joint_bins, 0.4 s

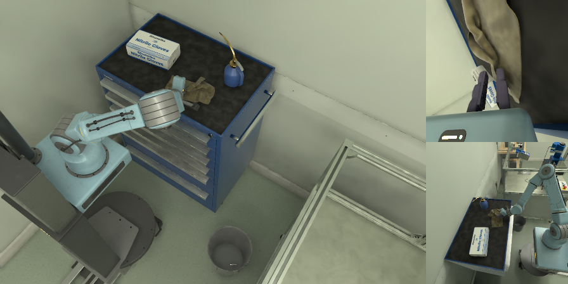R joints 73 52 54 138 -6 -37 -126, 511 -134 988, 82 21 -53, -51 -14 -85, 16. Torso joints 594. Base. Camera -229 -741 2095, 46 27 -85, 55 -84 2

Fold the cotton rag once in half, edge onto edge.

131 86 140 139 157 155 135 67 127 128 128 128
